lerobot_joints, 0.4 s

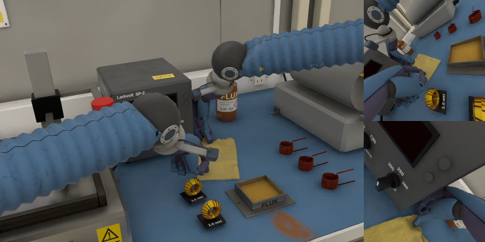R joints 108 24 -106 80 -107 56 -128, 923 -37 17, -6 -1 -100, 98 20 -6, 16, tips 15 26 145, 23 56 143, 6 57 142, -11 58 137. L joints 96 45 -91 112 65 -54 34, 739 80 9, 4 -3 -100, -77 64 -5, 0, tips 35 -90 107, 30 -119 142, 6 -31 68, -9 -29 62. Torso joints 227. Camera 144 291 463, 86 -29 -43, -35 -94 -5
{"right_j1.pos": 107.5, "right_j2.pos": 24.4, "right_j3.pos": -105.5, "right_j4.pos": 80.0, "right_j5.pos": -106.6, "right_j6.pos": 56.3, "right_j7.pos": -127.8, "right_grip.pos": 14, "right_thumb_x.pos": 14.8, "right_thumb_y.pos": 25.5, "right_thumb_z.pos": 144.5, "right_index_x.pos": 23.3, "right_index_y.pos": 55.9, "right_index_z.pos": 142.6, "right_middle_x.pos": 5.7, "right_middle_y.pos": 56.8, "right_middle_z.pos": 141.9, "right_ring_x.pos": -10.5, "right_ring_y.pos": 57.7, "right_ring_z.pos": 137.4, "left_j1.pos": 96.1, "left_j2.pos": 44.7, "left_j3.pos": -90.6, "left_j4.pos": 111.6, "left_j5.pos": 65.4, "left_j6.pos": -53.8, "left_j7.pos": 34.5, "left_grip.pos": 0, "left_thumb_x.pos": 34.9, "left_thumb_y.pos": -89.9, "left_thumb_z.pos": 106.8, "left_index_x.pos": 29.5, "left_index_y.pos": -118.5, "left_index_z.pos": 141.7, "left_middle_x.pos": 5.6, "left_middle_y.pos": -30.9, "left_middle_z.pos": 67.6, "left_ring_x.pos": -8.8, "left_ring_y.pos": -28.9, "left_ring_z.pos": 61.5, "t1.pos": 227.3}

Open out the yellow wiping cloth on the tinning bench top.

{"right_j1.pos": 107.7, "right_j2.pos": 24.7, "right_j3.pos": -105.6, "right_j4.pos": 80.8, "right_j5.pos": -106.8, "right_j6.pos": 56.5, "right_j7.pos": -127.4, "right_grip.pos": 1, "right_thumb_x.pos": 14.9, "right_thumb_y.pos": 32.9, "right_thumb_z.pos": 143.7, "right_index_x.pos": 23.4, "right_index_y.pos": 46.4, "right_index_z.pos": 142.2, "right_middle_x.pos": 5.7, "right_middle_y.pos": 48.4, "right_middle_z.pos": 142.0, "right_ring_x.pos": -10.5, "right_ring_y.pos": 49.4, "right_ring_z.pos": 137.5, "left_j1.pos": 96.2, "left_j2.pos": 44.4, "left_j3.pos": -90.9, "left_j4.pos": 111.3, "left_j5.pos": 65.8, "left_j6.pos": -54.5, "left_j7.pos": 34.3, "left_grip.pos": 0, "left_thumb_x.pos": 34.9, "left_thumb_y.pos": -89.8, "left_thumb_z.pos": 106.8, "left_index_x.pos": 28.8, "left_index_y.pos": -114.1, "left_index_z.pos": 143.2, "left_middle_x.pos": 5.7, "left_middle_y.pos": -30.1, "left_middle_z.pos": 67.7, "left_ring_x.pos": -8.7, "left_ring_y.pos": -29.0, "left_ring_z.pos": 61.8, "t1.pos": 227.1}
